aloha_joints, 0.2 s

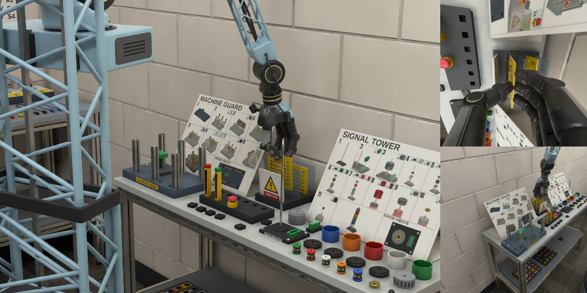R joints 4 72 -12 87 41 13 -25, 796 -174 169, 19 -7 -98, 91 -35 20, 0, tips 0 -12 175, 30 9 177, 0 9 178, -30 9 177. Torso joints 850. Camera -1179 -1018 802, 85 45 -28, 47 -88 0
[0.074, 1.257, -0.209, 1.511, 0.710, 0.234, -0.436, 0.00, 0.000, -0.012, 0.175, 0.030, 0.009, 0.177, 0.000, 0.009, 0.178, -0.030, 0.009, 0.177, 0.850]

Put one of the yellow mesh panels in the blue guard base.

[0.013, 1.180, -0.260, 1.565, 0.734, 0.281, -0.423, 0.00, 0.000, 0.011, 0.163, 0.030, -0.001, 0.172, 0.000, -0.002, 0.173, -0.030, -0.001, 0.173, 0.850]
